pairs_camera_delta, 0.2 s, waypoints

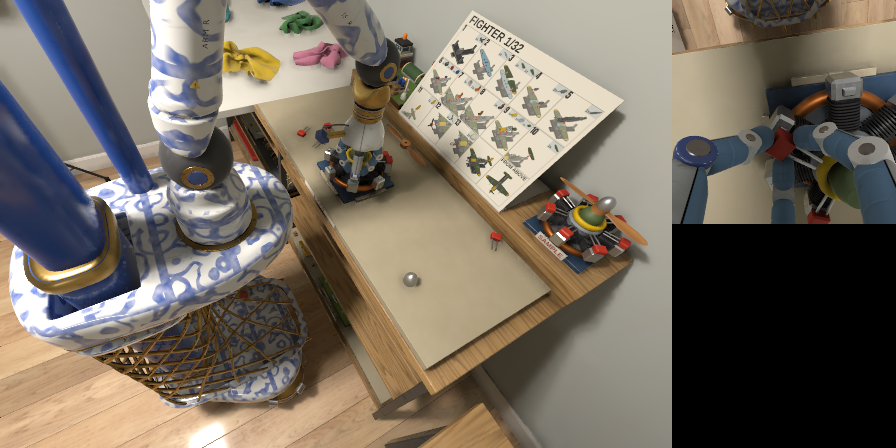R 45 -120 733, -10 60 80, 16 -78 61, 19, tips 0 -17 146, 15 8 146, -16 8 146. Base. Camera 1451, 10 -60 -80

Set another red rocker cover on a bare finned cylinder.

position x=-1 y=+2 z=+1 rotation rx=+0.4 ry=-2.1 rz=-2.8 grip=-15 thumb thumb_x=+0 thumb_y=+5 thumb_z=-2 index index_x=-4 index_y=-3 index_z=-2 middle middle_x=+6 middle_y=-5 middle_z=-3 | base forward=+0 left=+0 turn_left=+0.0
